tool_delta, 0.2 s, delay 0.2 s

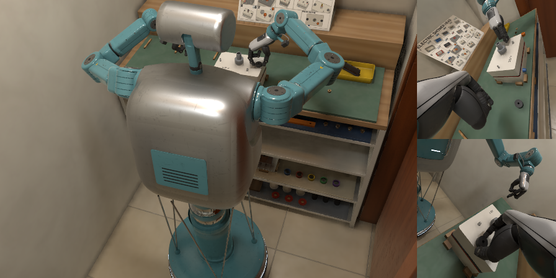R 100 1050 1336, 0 100 -1, -99 0 16, 15, tips 17 25 125, 15 67 125, 7 44 70. L -204 1020 1403, 0 100 0, -87 0 -49, 0, tips 21 -44 80, 17 -48 125, 7 -43 75. Base. Camera 1984, -8 74 66, 99 10 0

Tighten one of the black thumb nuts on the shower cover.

R500500500500500500493t481507500i517494499m500500500 Lt500499500i500500500m500500500 B500500500
